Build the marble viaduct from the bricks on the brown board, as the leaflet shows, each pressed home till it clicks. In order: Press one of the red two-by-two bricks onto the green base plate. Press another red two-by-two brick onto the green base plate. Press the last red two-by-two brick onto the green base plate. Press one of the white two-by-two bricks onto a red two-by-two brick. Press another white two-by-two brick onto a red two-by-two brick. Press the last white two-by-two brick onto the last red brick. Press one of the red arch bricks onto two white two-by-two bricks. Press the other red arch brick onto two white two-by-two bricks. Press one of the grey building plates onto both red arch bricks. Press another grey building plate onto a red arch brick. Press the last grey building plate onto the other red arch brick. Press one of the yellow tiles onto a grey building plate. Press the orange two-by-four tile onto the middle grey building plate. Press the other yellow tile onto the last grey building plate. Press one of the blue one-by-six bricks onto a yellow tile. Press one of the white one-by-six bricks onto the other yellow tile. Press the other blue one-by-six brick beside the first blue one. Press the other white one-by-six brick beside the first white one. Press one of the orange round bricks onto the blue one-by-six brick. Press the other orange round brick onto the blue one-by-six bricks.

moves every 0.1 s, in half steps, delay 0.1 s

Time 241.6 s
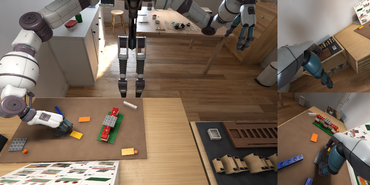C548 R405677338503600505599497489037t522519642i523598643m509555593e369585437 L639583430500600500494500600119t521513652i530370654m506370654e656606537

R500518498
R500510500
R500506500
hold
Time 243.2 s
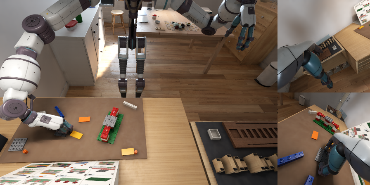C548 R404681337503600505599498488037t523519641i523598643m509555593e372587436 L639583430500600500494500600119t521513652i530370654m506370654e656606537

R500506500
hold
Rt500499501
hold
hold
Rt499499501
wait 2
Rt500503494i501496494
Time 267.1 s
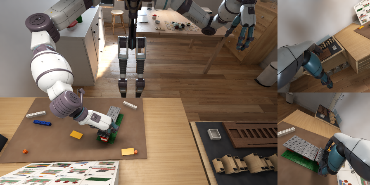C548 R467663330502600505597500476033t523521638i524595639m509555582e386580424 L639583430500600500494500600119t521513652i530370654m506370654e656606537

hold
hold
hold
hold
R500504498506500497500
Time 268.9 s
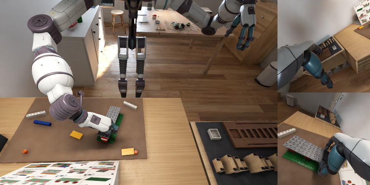C548 R467665331504599510597499476033t523521637i524595639m509555581e388581423 L639583430500600500494500600119t521513652i530370654m506370654e656606537

hold
Rt500502500i500498499
R500500502t499500500i500499500m500500501
R500498500t500499501i500501501
R500496500t499499502i500501502
R502490500i499502503
R500484500t499497506i498503506m500499504
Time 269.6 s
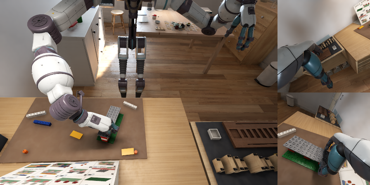C548 R468665331504599510597499476035t523520638i524596640m509555582e388581423 L639583430500600500494500600119t521513652i530370654m506370654e656606537

R499480496m500500507
R499482496m500500508
R502490498m500500506
Rm500500504
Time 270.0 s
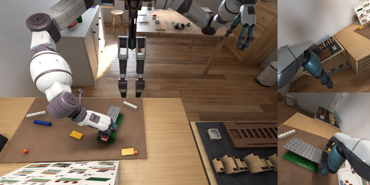C548 R467661330504599510597499476039t522517644i522599646m509554588e388579423 L639583430500600500494500600119t521513652i530370654m506370654e656606537

hold
R500500500m500500502
Rt501501497i501498497
R500502500t502505491i502495492
R500504500498500500500t502508489i503492490
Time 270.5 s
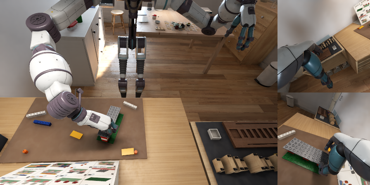C548 R467660330504599510597499476037t523519643i523597644m509554593e388579423 L639583430500600500494500600119t521513652i530370654m506370654e656606537

R500504500496500501500t501510492i502491493
R500504500496500501500t500510497i501490497
R500504500496500501500t500508499i501490499
R500504500496500501500t500505500i501490500
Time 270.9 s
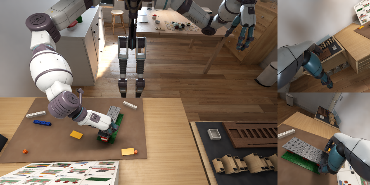C548 R468661330503600507597498476019t524530633i525586635m509554593e387580423 L639583430500600500494500600119t521513652i530370654m506370654e656606537

R500504500496500501500t500503500i501490500
R500504500496500501500t500505500i501490500
R500504500496500501500t500508500i500495500
R500502500496500501500t500509500i500496500
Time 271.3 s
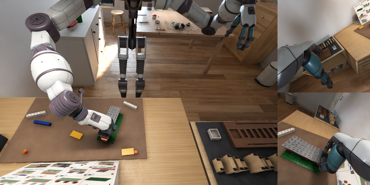C548 R468662330503600504597498477007t524536633i527573635m509554593e386580424 L639583430500600500494500600119t521513652i530370654m506370654e656606537

R500504500496500501500t500505500i500499500
R498504500496500501500t500497499i500497499m500500499
R498506500496500501500t500498500i500499500m499500500
R500504500496500501500t500502500
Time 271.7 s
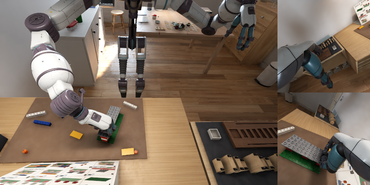C548 R467663330502600502597498477002t524541633i527571635m509554593e385580425 L639583430500600500494500600119t521513652i530370654m506370654e656606537

Rt500505500
Rt500502500
Rt501502499i501498499m501500498
Rt501500500i500501500m501500500
Rt500502500i500501500
R500504500m500500501
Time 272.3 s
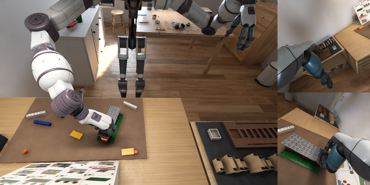C548 R468663330502600500597498477000t525544633i528570635m509554592e384580425 L639583430500600500494500600119t521513652i530370654m506370654e656606537

R500506500
R500510500
R500512500
R500518500e502504500
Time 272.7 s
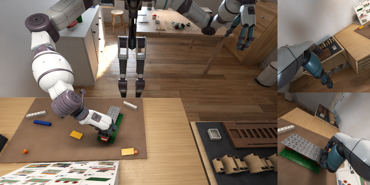C548 R468664330502600500597498477000t524545633i527571635m509554593e385581425 L639583430500600500494500600119t521513652i530370654m506370654e656606537

R498524500e502506500
R498528500500500500500e502510502
R498530500t501501500i500499501m500500499
R498528500t501503500i500498500m500499496
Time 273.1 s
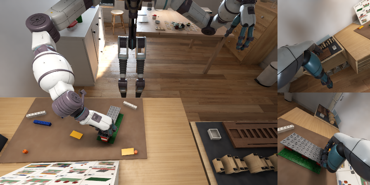C548 R468665330503600500597497476000t524546632i528570633m509554593e385581425 L639583431500600500494500600119t521513652i530370654m506370654e656606537

Rt501504499i500497500
Rm500500496
Rm500500496
Rt500500501i500500502m500500496
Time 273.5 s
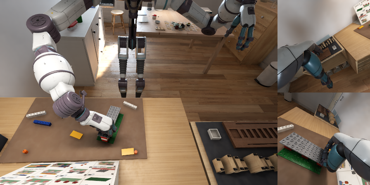C548 R468666329503600500597497476000t525550630i528567632m509553589e386582425 L639583431500600500494500600119t521513652i530370654m506370654e656606537

R494510503m500500496
R494500503i500501502m500500496
R494494501t500499501m500500496
R496490501t500499501i499501502m500501497
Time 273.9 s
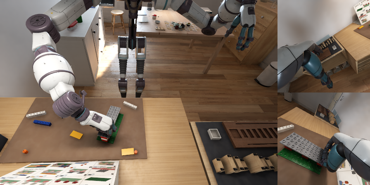C548 R468666330503600500597497476000t524549631i528568632m509554584e385582425 L639583430500600500494500600119t521513652i530370654m506370654e656606537

R498486502t500496502i499503502m500502509
R500500500i499503502
Rm500500508
Rm500500503
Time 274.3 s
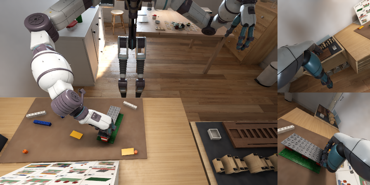C548 R467664330503600500597497476000t524546633i527570635m509555589e384581425 L639583430500600500494500600119t521513652i530370654m506370654e656606537

Rm500500502
Rm500500502
hold
R500498502
